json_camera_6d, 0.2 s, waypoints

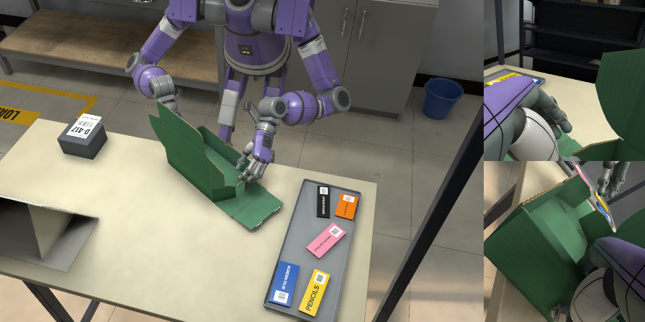R -217 -38 1496, -20 84 51, 73 47 -50, 3, tips 17 37 123, 21 55 125, 3 55 124, -12 56 121. L -3 33 1336, -60 72 35, -28 -60 75, 30, tips 15 -24 124, 21 -69 126, 4 -70 125, -13 -70 122. Base. Camera 1916, -2 -67 -74
{"right": {"position": [-0.217, -0.038, 1.496], "rotation": [0.658, -0.276, 0.700, 0.727, 0.475, -0.496], "gripper": 0.003, "thumb": [0.017, 0.037, 0.123], "index": [0.021, 0.055, 0.125], "middle": [0.003, 0.055, 0.124], "ring": [-0.012, 0.056, 0.121]}, "left": {"position": [-0.003, 0.033, 1.336], "rotation": [-0.747, -0.356, -0.561, -0.281, -0.596, 0.752], "gripper": 0.030, "thumb": [0.015, -0.024, 0.124], "index": [0.021, -0.069, 0.126], "middle": [0.004, -0.070, 0.125], "ring": [-0.013, -0.070, 0.122]}, "base": [0.000, 0.000, 0.000]}

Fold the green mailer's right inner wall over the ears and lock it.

{"right": {"position": [-0.219, -0.036, 1.495], "rotation": [0.646, -0.284, 0.708, 0.739, 0.465, -0.488], "gripper": 0.000, "thumb": [0.021, 0.064, 0.110], "index": [0.020, 0.039, 0.117], "middle": [0.004, 0.046, 0.120], "ring": [-0.012, 0.054, 0.120]}, "left": {"position": [0.005, 0.009, 1.322], "rotation": [-0.745, -0.366, -0.558, -0.266, -0.605, 0.751], "gripper": 0.032, "thumb": [0.015, -0.023, 0.124], "index": [0.021, -0.070, 0.125], "middle": [0.004, -0.071, 0.125], "ring": [-0.013, -0.070, 0.122]}, "base": [0.000, 0.000, 0.000]}
